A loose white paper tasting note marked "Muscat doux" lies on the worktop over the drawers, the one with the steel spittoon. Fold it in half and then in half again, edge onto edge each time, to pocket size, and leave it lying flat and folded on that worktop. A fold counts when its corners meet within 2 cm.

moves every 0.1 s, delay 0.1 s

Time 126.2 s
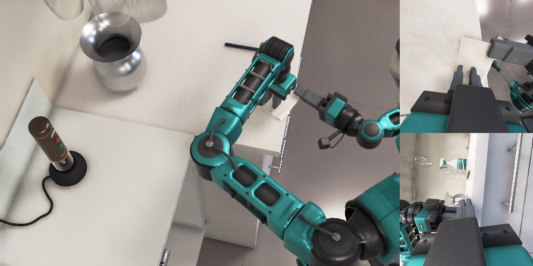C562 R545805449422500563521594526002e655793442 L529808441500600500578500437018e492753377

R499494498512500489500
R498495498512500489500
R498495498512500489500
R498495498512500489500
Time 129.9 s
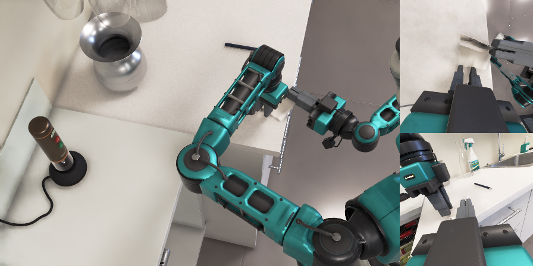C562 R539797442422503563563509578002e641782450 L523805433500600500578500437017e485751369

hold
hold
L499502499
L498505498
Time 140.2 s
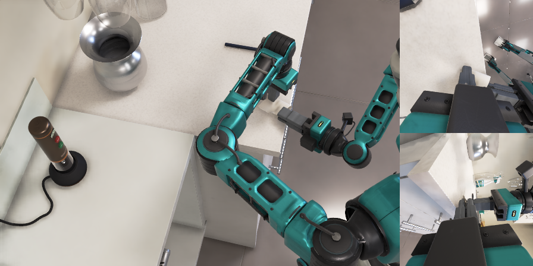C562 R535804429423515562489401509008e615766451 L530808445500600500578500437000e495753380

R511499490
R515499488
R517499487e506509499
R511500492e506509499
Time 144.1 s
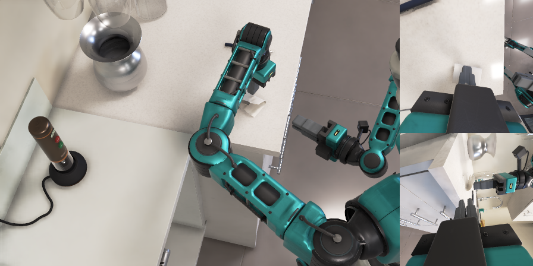C562 R542804424423515562489401509008e617770451 L517802446500600500578500437000e491749377

hold
hold
L500503499
L499506498
L499507498
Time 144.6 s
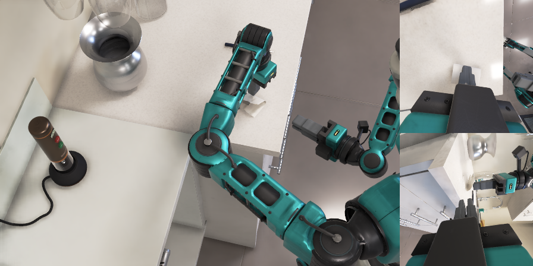C562 R542804424423515562489401509008e617770451 L517803446500600500578500437000e491750377

L500506499
L501506500
L500507500
L500506500
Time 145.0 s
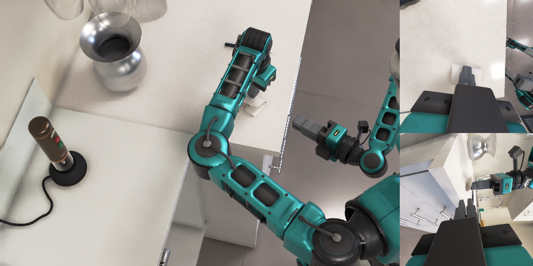C562 R542804424423515562489401509008e617770451 L517805446500600500578500437000e491751377

L500505500
L500505501
L500505501
L500505500
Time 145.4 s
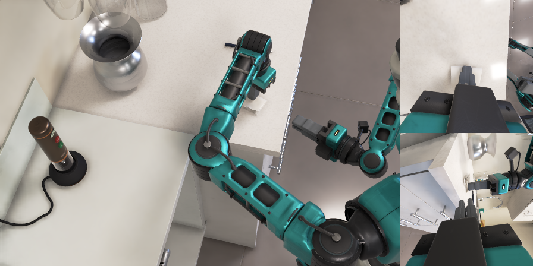C562 R542804424423515562489401509008e617770451 L517808446500600500578500437000e491752377

L500505500
L500504500
L500505500
hold
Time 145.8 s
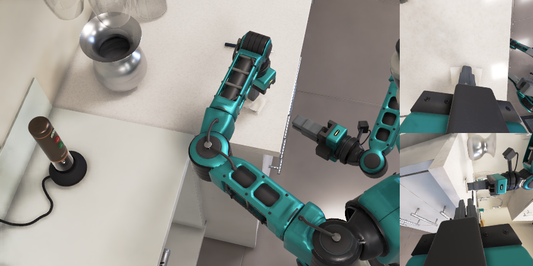C562 R542804424423515562489401509008e617770451 L517808446500600500578500437000e491753377

hold
L500501500
L500497499
L500493499
L501490499500498500500
L505490499500491500500e500492501
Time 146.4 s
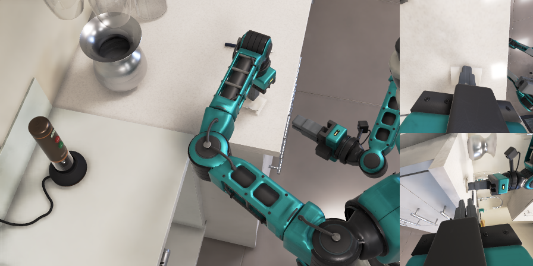C562 R542804424423515562489401509008e617770451 L517806445500600500578500438000e491751376

L509491498500486500500
L511494495500490500500
L511497494500496500500
L508502495
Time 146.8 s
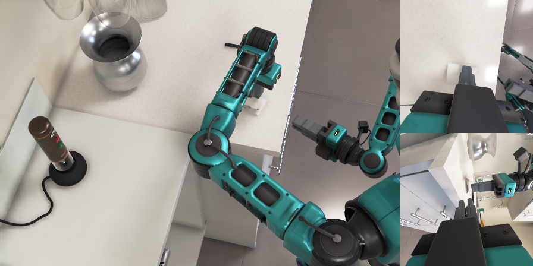C562 R542804424423515562489401509008e617770451 L521803444500600500586500450000e491750377

L504504497
L501503499
hold
hold
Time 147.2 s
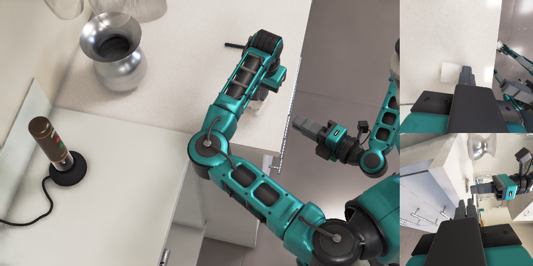C562 R542804424423515562489401509008e617770451 L523804443500600500587500450000e491750377

L501503498
L501505497
L500506497
L500506498
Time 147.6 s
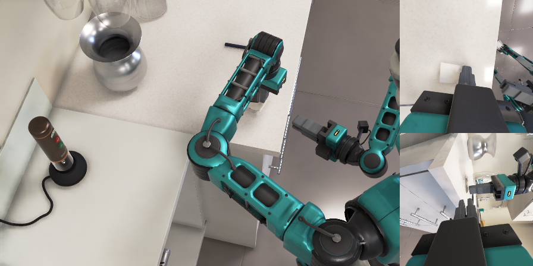C562 R542804424423515562489401509008e617770451 L523806442500600500587500450000e491751376

L500506499
L500505500
L500504501
L500504501
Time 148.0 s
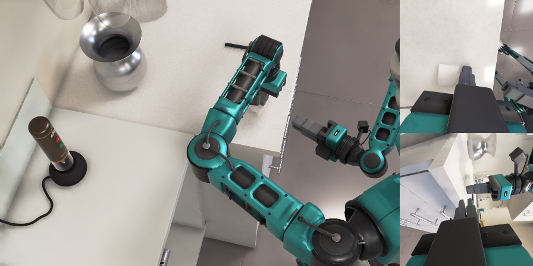C562 R542804424423515562489401509008e617770451 L523808442500600500587500450000e491752376

L501504500
L501505500
L501506500
L500508500
hold
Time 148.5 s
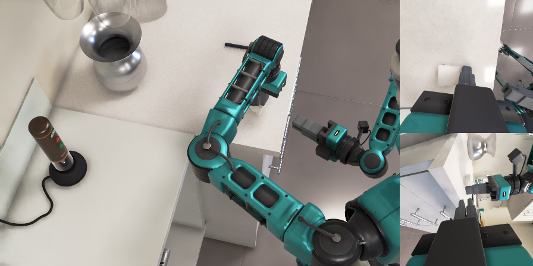C562 R542804424423515562489401509008e617770451 L523808442500600500587500450000e491753376

hold
L500503500
L500499500
L500494500
L500489500
L496488503
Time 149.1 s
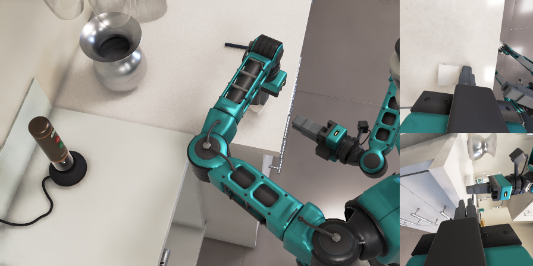C562 R542804424423515562489401509008e617770451 L523807442500600500587500450000e491752376

L491490507
L485494510
L482497511
L482500511
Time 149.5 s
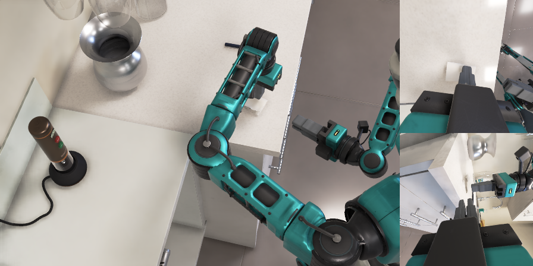C562 R542804424423515562489401509008e617770451 L518803445500600500587500450000e491750377

L484501510
L489501507
L495501503
L498501501
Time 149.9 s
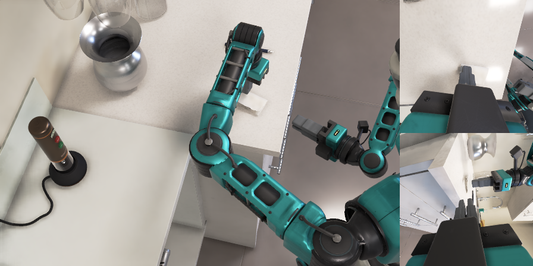C562 R542804424423515562489401509008e617770451 L512803448500600500587500450000e492750378

hold
hold
hold
L500503501
L499507501e501499501
